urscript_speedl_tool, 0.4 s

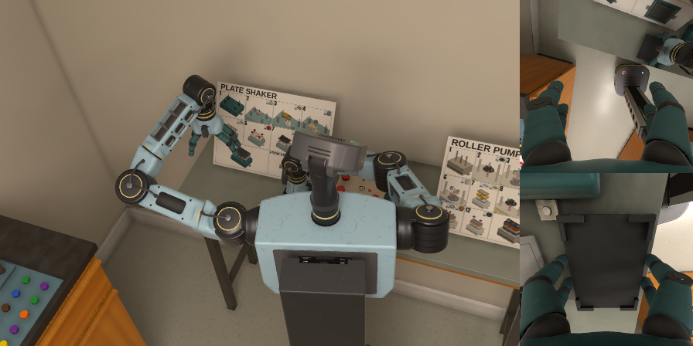R -66 1613 1275, 0 100 0, -39 0 -92, 100, tips 19 -58 131, 19 58 131, -19 59 131, -19 -58 131. L -293 1294 1254, 0 100 0, 99 0 -12, 112, tips 19 66 131, 19 -66 131, -19 -66 131, -19 66 131. Base. Camera 1638, -9 75 66, 99 12 0

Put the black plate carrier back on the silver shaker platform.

speedl(in_tool([-0.001, -0.002, -0.017, 0.00, 0.00, 0.00]), a=5) # right
rq_move(71) # right
set_thumb([0.000, 0.053, 0.003]) # right
set_index([0.000, -0.080, -0.001]) # right
set_middle([0.000, -0.079, -0.001]) # right
set_ring([0.000, 0.080, -0.004]) # right
speedl(in_tool([0.000, 0.000, 0.000, 0.00, 0.00, 0.00]), a=5) # left
rq_move(0) # left
set_thumb([0.000, 0.000, 0.000]) # left
set_index([0.000, 0.000, 0.000]) # left
set_middle([0.000, 0.000, 0.000]) # left
set_ring([0.000, 0.000, 0.000]) # left
set_base([0.000, 0.000, 0.000])
